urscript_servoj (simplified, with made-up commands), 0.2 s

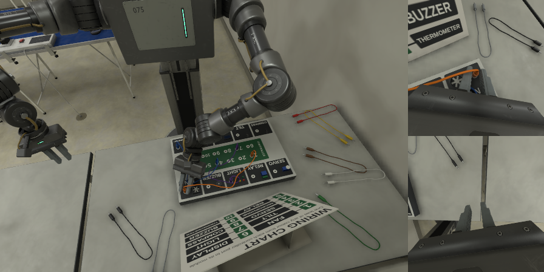R joints 110 55 -117 115 -69 1 -53, 489 -370 232, 14 5 -99, 36 -93 0, 22. L joints 78 13 -122 98 -24 -49 -52, 566 22 64, 62 -29 -73, -43 -90 0, 19. Torso joints 794. Base. Camera 862 130 831, -57 -2 -82, 5 100 -6
right: servoj([1.9243, 0.9637, -2.0499, 2.0117, -1.2026, 0.0125, -0.9214])
right: rq_move(204)
left: servoj([1.3684, 0.2346, -2.1250, 1.7173, -0.4108, -0.8582, -0.9002])
left: rq_move(212)
set_torso([0.794])
set_base([0.000, 0.000, 0.0000])

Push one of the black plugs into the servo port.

left: servoj([1.3678, 0.2336, -2.1248, 1.7150, -0.4112, -0.8569, -0.9004])
left: rq_move(255)
set_base([0.000, 0.000, -0.0004])
